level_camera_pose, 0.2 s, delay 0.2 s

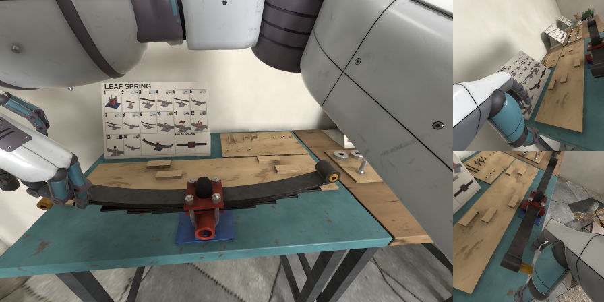R -327 229 234, -41 90 15, 91 41 1, 64, tips 21 0 153, 21 115 155, 9 54 93. L -529 204 405, 19 97 18, -69 26 -68, 57, tips 21 -19 153, 30 -97 155, 6 -96 155. Base. Head -4 31. Camera 390, 0 52 86, 100 0 0
R418557309459590515591541501064t500500500i500500500m500500500 L368551351519597518431526432057t500500500i500500500m500500500 B500500500 E500500

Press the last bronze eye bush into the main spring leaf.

R418555309466592518592537487064i500499500m500499500
